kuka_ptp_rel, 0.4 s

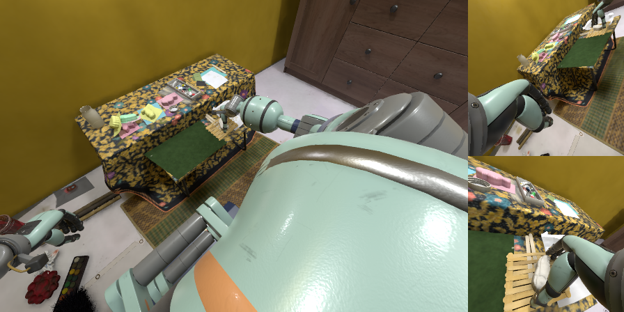R joints 22 44 -27 73 23 -50 55, 583 -473 34, 7 10 -99, 82 -58 0, 89, tips 15 -4 125, 21 102 126, 4 98 125, -13 98 122. L joints 25 49 -42 123 38 -67 24, 462 181 163, 0 0 -100, -87 50 1, 5, tips 15 -37 124, 21 -57 125, 4 -58 126, -12 -58 122. Torso joints 15. Camera 94 -47 677, 39 -41 -82, -71 -71 1

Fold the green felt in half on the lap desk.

R: PTP_REL {A1 -0.19, A2 1.96, A3 0.94, A4 4.27, A5 1.24, A6 -3.49, A7 0.28}
R: GRIP(86.3)
R: SET_index({index_x 0.0, index_y -3.7, index_z 0.2})
L: GRIP(5.6)
